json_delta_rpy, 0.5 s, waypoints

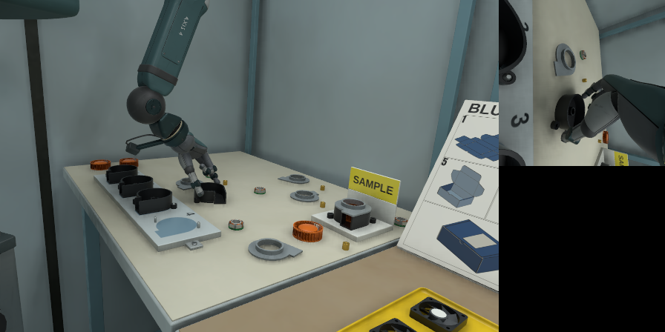R 378 -215 32, 1 -50 -87, 100 2 0, 55, tips 15 -1 125, 15 94 125, 6 43 74. Base. Camera -354 -562 286, 92 31 -24, 33 -94 5

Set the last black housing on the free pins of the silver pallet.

{"arm": {"position": {"x": 0.6, "y": 0.0, "z": -6.9}, "rotation": {"roll": 0.1, "pitch": -0.1, "yaw": 0.1}, "grip": 0.50, "thumb": {"thumb_x": 0.0, "thumb_y": 4.0, "thumb_z": 0.0}, "index": {"index_x": 0.0, "index_y": -5.0, "index_z": 0.0}, "middle": {"middle_x": 0.0, "middle_y": 0.1, "middle_z": -0.2}}}
